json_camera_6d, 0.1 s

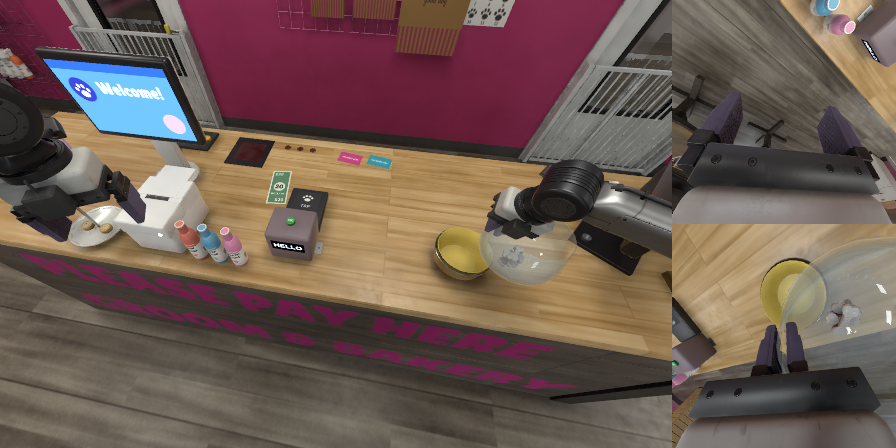R 348 2 589, -7 31 95, 88 47 -8, 10. L -354 -9 407, 0 60 80, 95 -26 19, 94. Camera 678, 0 -60 -80
{"right": {"position": [0.348, 0.002, 0.589], "rotation": [0.467, -0.829, 0.307, 0.881, 0.465, -0.084], "gripper": 0.010}, "left": {"position": [-0.354, -0.009, 0.407], "rotation": [-0.325, -0.759, 0.564, 0.946, -0.260, 0.194], "gripper": 0.094}}

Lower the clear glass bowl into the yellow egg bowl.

{"right": {"position": [0.313, -0.024, 0.607], "rotation": [0.464, -0.832, 0.304, 0.883, 0.461, -0.088], "gripper": 0.000}, "left": {"position": [-0.354, -0.009, 0.407], "rotation": [-0.326, -0.759, 0.564, 0.945, -0.262, 0.194], "gripper": 0.094}}
